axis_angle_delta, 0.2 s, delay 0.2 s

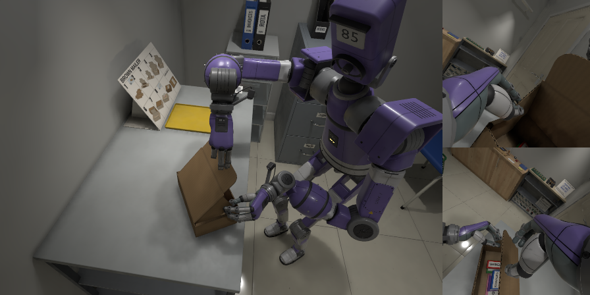R 519 10 274, -3 -7 -100, 41 91 -7, 46, tips 15 16 124, 23 78 125, 6 78 125, -10 40 66. L 532 92 120, 90 -37 -22, -41 -88 -22, 2, tips 16 -37 125, 21 -55 126, 5 -54 125, -12 -47 121. Base. Camera 740 446 805, -31 -63 -71, -92 39 4

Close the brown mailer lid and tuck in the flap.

right position: -1.6 -0.8 -1.5; rotation: 0.03 0.00 -1.00 5.2; gripper: 6.9; thumb: 0.0 -1.1 0.0; index: 0.0 1.1 0.0; middle: 0.0 1.1 0.1; ring: 0.0 0.0 0.0
left position: 0.0 0.0 0.0; rotation: 0.78 0.07 -0.62 0.1; gripper: 0.0; thumb: -0.2 -0.5 -0.2; index: -0.1 0.8 -0.3; middle: 0.0 0.0 0.0; ring: 0.0 -0.1 0.0
base: 0.0 0.0 0.0
